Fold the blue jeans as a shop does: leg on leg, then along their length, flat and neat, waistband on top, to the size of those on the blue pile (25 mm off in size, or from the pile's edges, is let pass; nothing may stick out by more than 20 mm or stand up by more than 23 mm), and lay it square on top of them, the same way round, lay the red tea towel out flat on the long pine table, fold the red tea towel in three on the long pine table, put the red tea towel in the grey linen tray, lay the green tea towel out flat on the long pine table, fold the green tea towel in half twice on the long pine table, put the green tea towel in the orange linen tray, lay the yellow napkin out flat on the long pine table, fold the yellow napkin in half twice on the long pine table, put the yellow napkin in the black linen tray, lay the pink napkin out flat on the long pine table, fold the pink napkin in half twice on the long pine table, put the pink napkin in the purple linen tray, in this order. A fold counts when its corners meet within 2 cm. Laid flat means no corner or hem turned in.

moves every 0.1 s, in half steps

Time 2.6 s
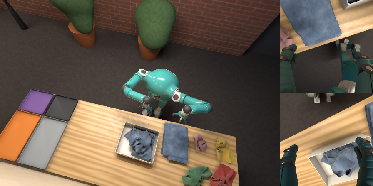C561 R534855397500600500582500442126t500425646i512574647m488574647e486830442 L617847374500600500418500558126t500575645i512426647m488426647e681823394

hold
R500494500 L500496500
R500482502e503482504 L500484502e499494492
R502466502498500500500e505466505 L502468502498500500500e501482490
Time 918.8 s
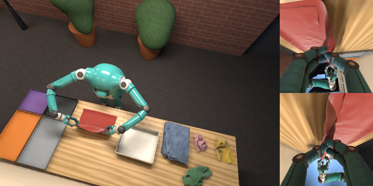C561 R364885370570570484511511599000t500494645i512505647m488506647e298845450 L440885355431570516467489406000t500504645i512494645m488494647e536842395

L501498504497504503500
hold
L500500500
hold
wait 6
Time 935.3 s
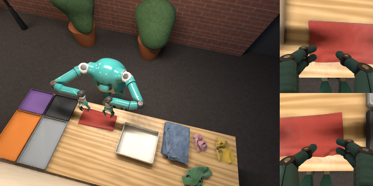C561 R380885409498596470403505522040t500471645i512529646m488528646e310834453 L440885395488596473403494524040t500529645i512471646m488471646e522832402

R538544504523498482500t500506499i500495499m500495499 L486542520528502504500t500494499i500504499m500504499
R530546507523498482500t500499500i500500501m500500501 L488546519528502506500t500501501i500499501m500499501e503524503
R525548511521498485500m500501500 L491550516528502504500i500500501m500500501
R517550512521498485500i500501500e503526503 L495554515528502504500
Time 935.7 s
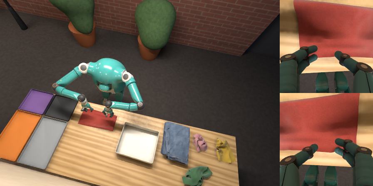C561 R386896411510599487403513522039t500472645i512528647m488527647e313841451 L438896399485599494404487523039t500528645i512472647m488472647e521838403

R513554513521498485500 L497556515526502504500
R509558512514498489500 L499560515515502503500
R507560511 L501560512507502503500
R502550510 L503550512502500501500
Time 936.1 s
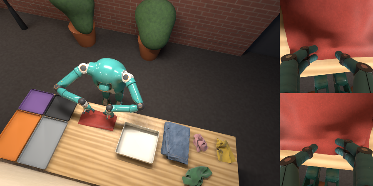C561 R388908414517598496404517523039t500471645i512527646m488528646e313848453 L438908402483598504404482523039t500528646i512472647m488472647e522846404

R502536508500500500500 L504536507
R501520504 L503520503
hold
hold
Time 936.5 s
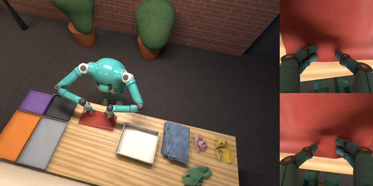C561 R388912414517598496404517523039t500471645i512528646m488528646e313851454 L438912403483598504404482522039t500528646i512472647m488472647e523849405

hold
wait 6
R500502500 L498502500
hold
R500502500
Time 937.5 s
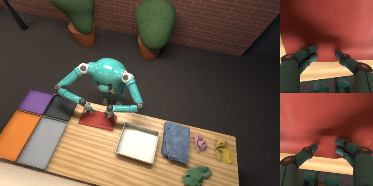C561 R388912414517598496404517523039t500471645i512528646m488528646e313851454 L438912403483598504404482522039t500528646i512472647m488472647e522849405

L500502500
R500502500
hold
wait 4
R500502500 L500502500
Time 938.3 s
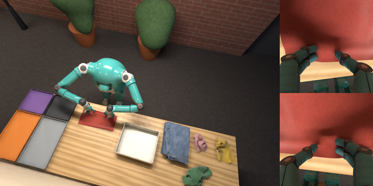C561 R388912414517598496404517523039t500471645i512528646m488528646e313851454 L438912403483598504404482522039t500528646i512472647m488472647e522849405

hold
hold
R500502500 L500502500
hold
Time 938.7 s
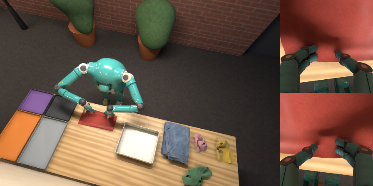C561 R388913414517598496404517523039t500471645i512528646m488528646e313851454 L438913403483598504404482522039t500528646i512472647m488472647e522849405

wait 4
Rm500500501
L500502500
R502502500
hold
R500500500m500501500 L498502500
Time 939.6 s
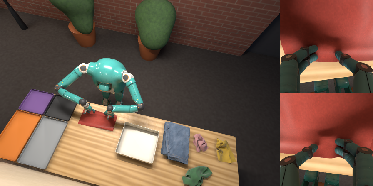C561 R388913414517598496404517523039t500471645i512528646m488527647e314851453 L438913403483598504404482522039t500528646i512472647m488472647e522849406

hold
Rm500502500
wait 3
R500502500
L500502500
hold
L500502500
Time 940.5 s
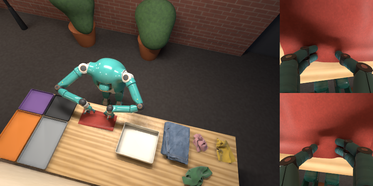C561 R388913414517598496404517523039t500471645i512528646m488527646e313851454 L438914403483598504404482522039t500528646i512473647m488472647e522850405

L500502500
Li500500499m500500499
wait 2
Li500499500
Rm500502501
R496502501 L502500500
R488502503 L508502500
R481502506 L514502499m500499501
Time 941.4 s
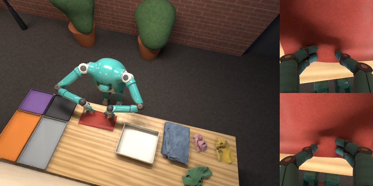C561 R387913415517598496404517523039t500471645i512528646m488528647e313851454 L439914403483598504404482522039t500528646i512473646m488473646e523850406

R481502506 L516502498m500499501
R481502506 L514502499i500499501
R481502506 L514502499
R481504508m500503500 L516504498m500497501
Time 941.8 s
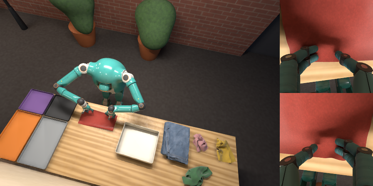C561 R383913416517598496404517523039t500471645i512528646m488527647e310850458 L442914403483598504404482522038t500528646i512474646m488474646e526849407

R481504508 L516504500m500496501
R483502506 L516504500i500497501
R481500505 L516504498i500496501m500495501
R481500506 L516504498i500495501m500494501
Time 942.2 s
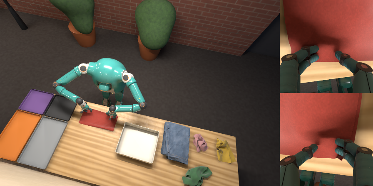C561 R379914418517598496404517523039t500471645i512527646m488528647e307849461 L445914403482598504404482522037t500528646i512475646m488475646e529848408

R481502506 L518504498
R481504506 L518504500i500494501m500493501
R481504506 L516504500i500494501
R479504507i500502501 L516506500500500498500i500494501m500493502
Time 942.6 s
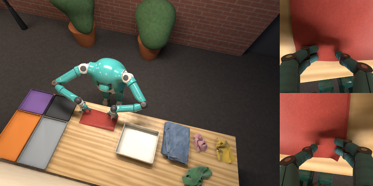C561 R375914419517598496404518523037t500471645i512526646m488526646e305847465 L448914403482598504404482523037t500528646i512474646m488474646e531847410

R479504507i500503501 L518504498i500493501m500492502
R485504506m500505501 L516504498
Ri500505501 Li500493501
R496504501m500506502 Lm500491502
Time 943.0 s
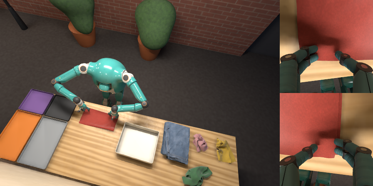C561 R372914420517598496404518522037t500471645i512525646m488526646e303846467 L450914402483598503404483523038t500528646i512473646m488474646e533846411

Ri500506502m500506502 L504506501500500500500
Li500493502m500491502
Ri500506502m500506501 Lm500490502
Ri500507501
Lm500490501
Ri500508501 Li500494501m500490501
Ri500508502 Lm500490501
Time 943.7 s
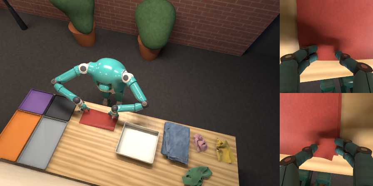C561 R372914420517598496404518522039t500471645i512526646m488528647e303846467 L450914403483598503404482523039t500528646i512472647m488472646e533846411

Ri500508502
R498504500i500508502
hold
Ri500509502m500504501
Rt500499501i500510502m500505501 L504506499t500501500i500493501m500491502
R498496500t500490500i500520500m500514500 L504498499t500509500i500483500m500481501
R498482500i500522500m500516500 L503486497t500510500i500481500m500478500
R500464500499500502500 L499468496i500482499m500480499
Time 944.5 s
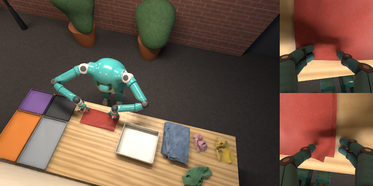C561 R372912420517598496404517523059t500464645i512541647m488539647e303845467 L450912402483599503404483523058t500535646i512461647m488459648e534846411

R504448499495500505500t500497500i500499499m500501499 L497446497496500499500i500496500m500492499
R504440493492500508500i500493500m500496500 L497438497487498497500i500505500m500506500
R504440491487502513500i500492500m500495500 L496438491480498494500i500508500m500510500
R504440483483502516500i500495500 L492442483478498493500m500510500
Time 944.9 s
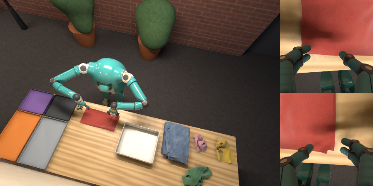C561 R372900419510599489403512522062t500461645i512541647m488540647e303839465 L450900401485599495404487523064t500538646i512459647m488457647e533839409

R504440472481502517500m500498500 L489442478478498493500
R500442465483502516500 L485444471478498493500i500502500
R497446460483502516500 L480444466476498493500
R495456462485500514500 L480454466480498494500
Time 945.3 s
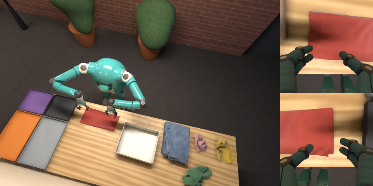C561 R372887412498597476403504522060t500461645i512538647m488538647e306834459 L447887394491597477403496523060t500538646i512462647m488462647e527833405

R495468470488500511500 L483466473485500495500
R496482482493502506500 L490482484491500498500
L496494493
hold
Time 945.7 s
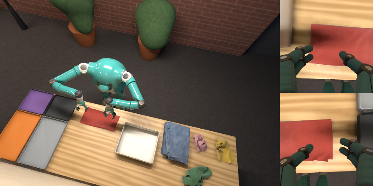C561 R371882407493595470403500523060t500461645i512538647m488538647e308832456 L445883390493595470403500523060t500538646i512462647m488462647e523831403

L500500500
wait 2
R500502502500494502500t500505500i500495500m500495500
R501502504502490501500t500512500i500488500m500488500
R500506508503484503500t500512500i500488500m500488500
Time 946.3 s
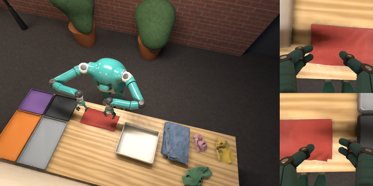C561 R371883408493595470402499519051t500466646i512534647m488534647e308832456 L445883390493595470403500523060t500538646i512462647m488462647e523831403

R501508512503478503500t500504499i500497499m500497499
R504510516505472505500t500512497i500490498m500490498
R504512518506466507500t500503499i500497499m500497499
R504512518506464507500t500510498i500492499m500491499e496492507
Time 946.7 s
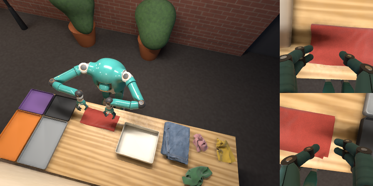C561 R372885411495596472400495499030t500477644i512524645m488524646e307832458 L445883390493595470403500523060t500538646i512462647m488462647e523831403

R504512518505466505500t500496502i500501501m500501501
R504510516505466505500t500496502
R504512518508466506500
R504510518508464506500
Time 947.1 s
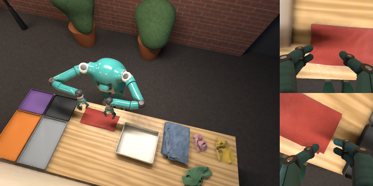C561 R373887415498597476404491473033t500474646i512524646m488524646e306831459 L445883390493595470403500523060t500538646i512462647m488462647e523831403

R506512515505464505500
R503514514505466505500
R501512514506466507500
R501512514506466507500
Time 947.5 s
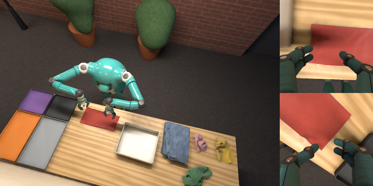C561 R374890418499598480415489448033t500474646i512525646m488524647e306831460 L445883390493595470403500523060t500538646i512462647m488462647e523831403

R503512512506466507500
R502512510505466505500
R502512510505466505500
R503514512506466507500
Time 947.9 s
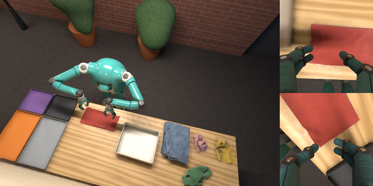C561 R374892420500599483432488428033t500474646i512525646m488524647e306832460 L445883390493595470403500523060t500538646i512462647m488462647e523831403

R503514512506464507500
R503512512505464505500
R505512511505464503500
R505510511504464501500
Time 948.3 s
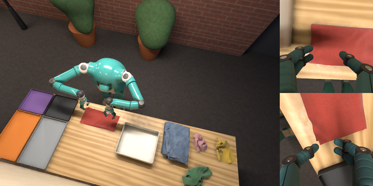C561 R375895423500599487455488412033t500474646i512525646m488524647e306833459 L445883390493595470403500523060t500538646i512462647m488462647e523831403

R503510512502466501500
R503510512502466501500
R502512510503464503500e500496498
R502510510503464503500
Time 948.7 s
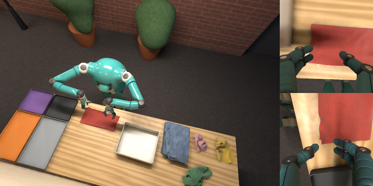C561 R376898426501599489480490403033t500474646i512525646m488525647e306833459 L445883390493595470403500523060t500538646i512462647m488462647e523831403

R502510510502464501500
R502510508504466501500
R502514508505466503500
R504516507503464503500
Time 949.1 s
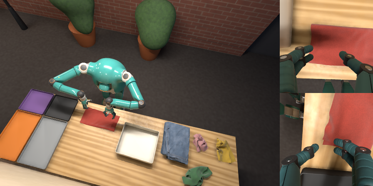C561 R376900428502600493507492401033t500474646i512525646m488525647e306833459 L445882390493595470403500523060t500538646i512462647m488462647e523831403

R503518505502464501500
R501522504502464501500
R500526502502466501500
R500536502502478501500
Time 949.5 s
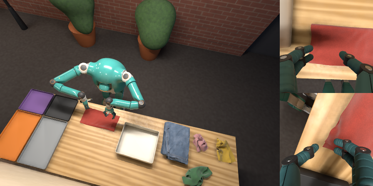C561 R376905429502600495533495406033t500474646i512525646m488525647e306836459 L445883390493595470403500523060t500538646i512462647m488462647e523831403

R500544502500490502500
R500542500
R500534498
R498520499
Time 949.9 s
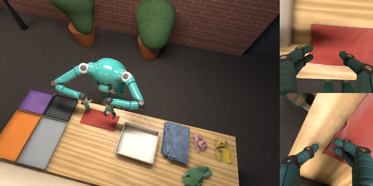C561 R376913429502600495538495407033t500474646i512525646m488525647e307841458 L445883390493595470403500523060t500538646i512462647m488462647e523831403

hold
hold
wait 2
R503500495t500506500i500496500m500495500
R504500491
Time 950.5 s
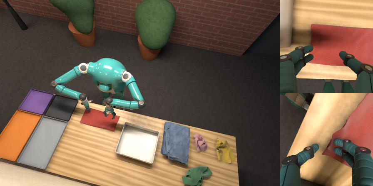C561 R376914428502600495537495407032t500475646i512524646m488524647e307842458 L445883390493595470403500523060t500538646i512462647m488462647e523831403

R504498491t500506500i500496500m500495500
R504498491t500506500i500496500m500495500
R504498491t500506500i500496500m500495500
R502500491t500506500i500496500m500495500
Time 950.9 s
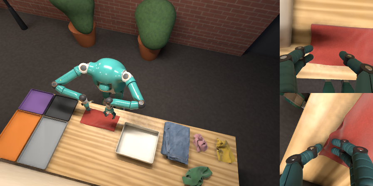C561 R377914426502600495537495407018t500483646i512519646m488518647e308842457 L445883390493595470403500523060t500538646i512462647m488462647e523831403

R502500489t500506500i500496500m500495500
R504500491t500506500i500496500m500495500
Rt500506500i500496500m500495500
R501500498t500506500i500496500m500495500
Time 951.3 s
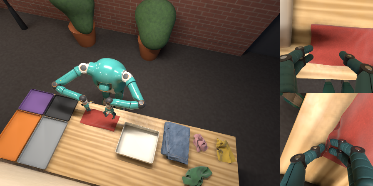C561 R378914424502600495537495407006t500490646i512514646m488512647e309842456 L445883390493595470403500523060t500538646i512462647m488462647e523831403

Rt500506500i500496500m500495500
Rt500506500i500496500m500495500
Rt500506499i500495500m500494500
Rt500503499i500494500m500493499
Ri500493499m500492498
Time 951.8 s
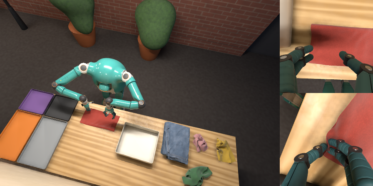C561 R378914424502600495537495407000t500492647i512511648m488508648e309842456 L445883390493595470403500523060t500538646i512462647m488462647e523831403

Ri500492499m500496498
Ri500492499
Rt500505498i500497499m500496499
Rt500509496i500495497m500493497
Rt500512494i500492496m500490496
hold
Rt500511495i500492497
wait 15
R500494500
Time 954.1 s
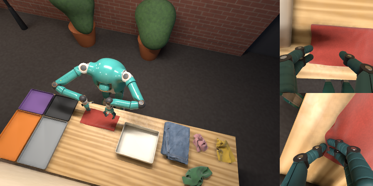C561 R378914424502600495537495407000t500492647i512510648m488508648e309842456 L445883390493595470403500523060t500538646i512462647m488462647e523831403

R500490502
R502486501
R502486500
R500486498
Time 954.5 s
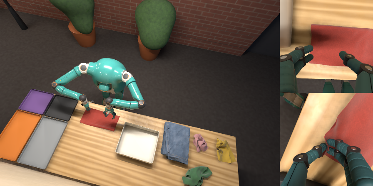C561 R378911424502600495537495407000t500492647i512510648m488508648e309840455 L445883390493595470403500523060t500538646i512462647m488462647e523831403

R500488500
R500492500
hold
hold
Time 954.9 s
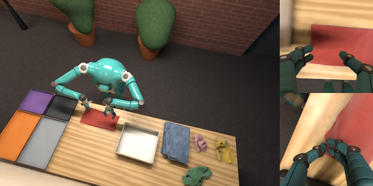C561 R378910424502600495537495407000t500492647i512510648m488508648e309839455 L445883390493595470403500523060t500538646i512462647m488462647e523831403

hold
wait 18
R500504500
R500508500
R500508500
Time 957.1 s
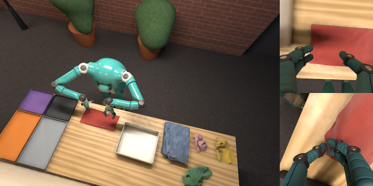C561 R378911424502600495537495407000t500492647i512510648m488508648e309840455 L445883390493595470403500523060t500538646i512462647m488462647e523831403

R498508500
R498508500
R500508500
hold
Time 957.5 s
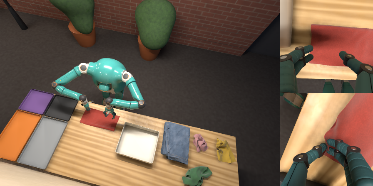C561 R378912424502600495537495407000t500492647i512510648m488508648e309841456 L445883390493595470403500523060t500538646i512462647m488462647e523831403

R500502500
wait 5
R499500502
R497500507t500507496i500495497m500495497
R496500509t500496498i500504499m500504499
